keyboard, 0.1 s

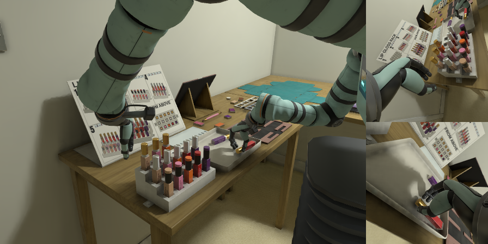R 198 441 864, 8 99 7, -69 1 73, 21, tips 13 23 104, 18 56 106, 3 57 105. L -131 292 557, 0 100 0, 6 0 -100, 21, tips 13 -22 104, 18 -56 105, 4 -56 105. Base. Camera 466, 0 37 93, 100 0 0

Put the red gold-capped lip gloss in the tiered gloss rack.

R> d1 s1 x1
